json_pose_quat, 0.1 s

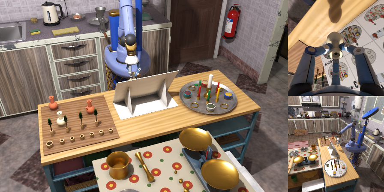R 399 -46 180, 14 0 -99, 91 40 13, 18, tips 0 -19 147, 15 8 146, -13 7 146. Base. Camera 1941 -498 1176, -76 26 -59, 33 95 0
{"arm": {"position": [0.399, -0.046, 0.180], "rotation": [0.061, 0.547, 0.834, 0.039], "gripper": 0.018, "thumb": [0.000, -0.019, 0.147], "index": [0.015, 0.008, 0.146], "middle": [-0.013, 0.007, 0.146]}, "base": [0.000, 0.000, 0.000]}

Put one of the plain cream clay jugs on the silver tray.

{"arm": {"position": [0.404, 0.007, 0.183], "rotation": [0.055, 0.526, 0.848, 0.043], "gripper": 0.003, "thumb": [0.000, -0.005, 0.140], "index": [-0.001, -0.002, 0.138], "middle": [0.000, -0.003, 0.138]}}
